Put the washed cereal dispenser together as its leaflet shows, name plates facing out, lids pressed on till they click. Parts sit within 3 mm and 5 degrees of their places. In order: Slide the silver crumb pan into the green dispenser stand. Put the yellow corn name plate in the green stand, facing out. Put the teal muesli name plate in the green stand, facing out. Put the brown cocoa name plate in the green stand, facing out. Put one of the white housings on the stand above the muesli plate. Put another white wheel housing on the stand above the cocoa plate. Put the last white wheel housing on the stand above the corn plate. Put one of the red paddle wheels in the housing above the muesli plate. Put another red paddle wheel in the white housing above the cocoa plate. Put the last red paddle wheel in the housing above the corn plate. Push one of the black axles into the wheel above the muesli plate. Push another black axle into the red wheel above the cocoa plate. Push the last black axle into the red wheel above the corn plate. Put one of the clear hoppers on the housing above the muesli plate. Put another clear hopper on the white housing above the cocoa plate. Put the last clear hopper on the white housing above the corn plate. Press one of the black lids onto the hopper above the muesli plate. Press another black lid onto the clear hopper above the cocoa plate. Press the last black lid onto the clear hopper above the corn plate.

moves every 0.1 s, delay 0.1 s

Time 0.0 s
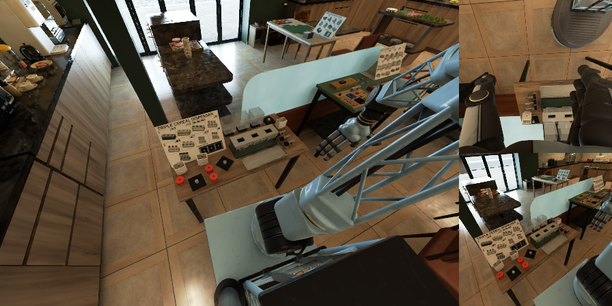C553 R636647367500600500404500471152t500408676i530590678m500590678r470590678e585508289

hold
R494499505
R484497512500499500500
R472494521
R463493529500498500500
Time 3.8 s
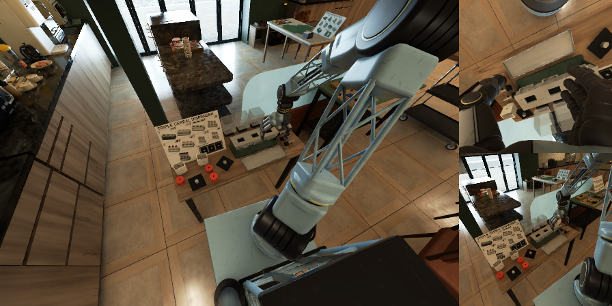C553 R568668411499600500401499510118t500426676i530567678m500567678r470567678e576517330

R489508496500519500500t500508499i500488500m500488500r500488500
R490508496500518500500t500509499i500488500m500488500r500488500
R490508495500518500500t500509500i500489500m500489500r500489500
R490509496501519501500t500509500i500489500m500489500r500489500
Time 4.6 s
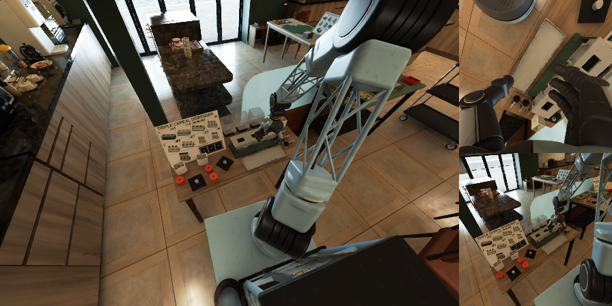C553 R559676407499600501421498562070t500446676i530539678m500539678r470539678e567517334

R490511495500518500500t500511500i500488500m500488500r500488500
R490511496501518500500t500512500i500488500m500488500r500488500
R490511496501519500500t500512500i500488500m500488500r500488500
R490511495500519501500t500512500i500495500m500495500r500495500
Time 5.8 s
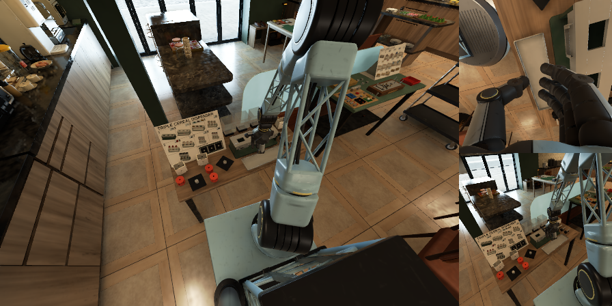C553 R546691402500600503494497600018t500476676i530517678m500517678r470517678e550520345

R490513495501519500500t500501500i500501500m500501500r500501500
R490513495501519500500t500500501
R490514496500519500500
R489515496500519499500
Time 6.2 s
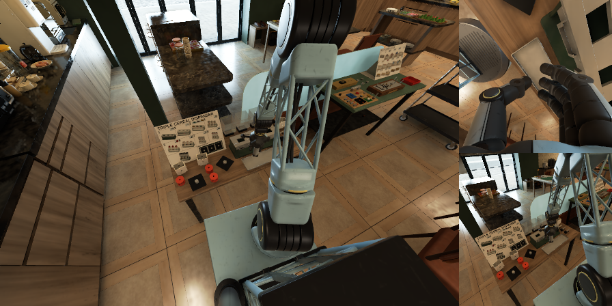C553 R542697400501600504522496598014t500480675i530517678m500517678r470517678e542522349

R489515496500518499500
R489515495501518500500
R490516496501519500500
R490516496500519500500
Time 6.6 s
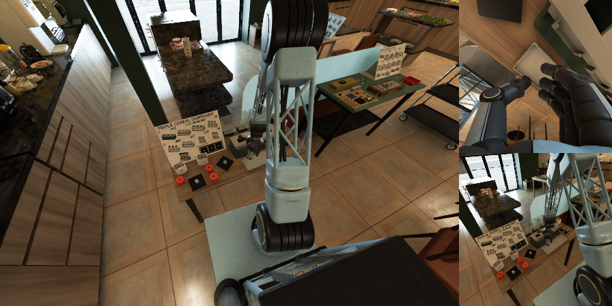C553 R537704398502600504548496588016t500479676i530518678m500518678r470518678e534526354

R489516495500519500500
R490517495500519500500
R490517495500519499500
R489517496501518499500
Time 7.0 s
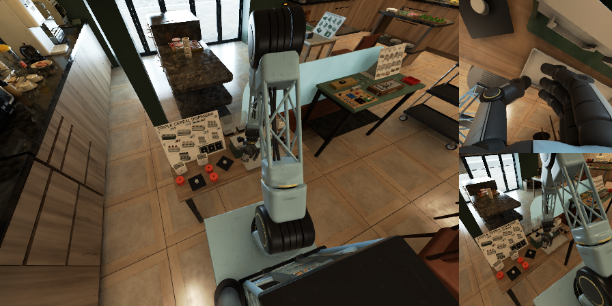C553 R533711396503600503571496571016t500479676i530518678m500518678r470518678e527531359

R490516496501518500500
R491515496500518500500
R492514497500515500500
R492511497500512500500
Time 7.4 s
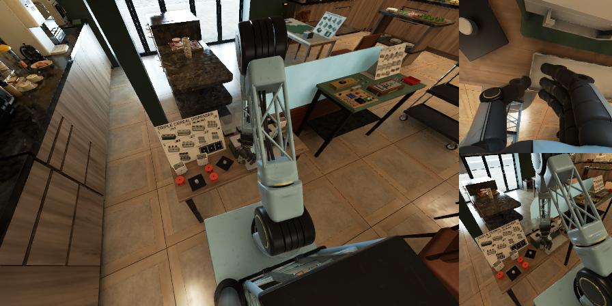C553 R529718395504600502587495550016t500479676i530518678m500518678r470518678e519537363

R496507498500508500500
R498504499500505500500
hold
hold
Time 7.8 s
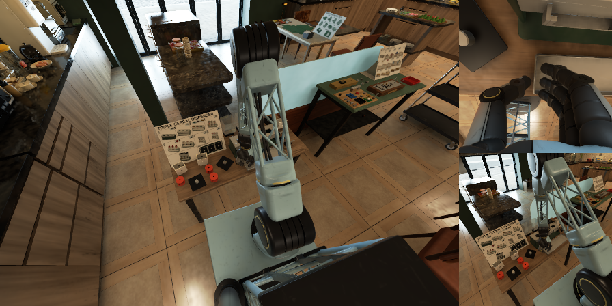C553 R527721394505600501591495540016t500479676i530518678m500518678r470518678e516540365

R500500500
hold
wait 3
R499507500501501500500
R498514500
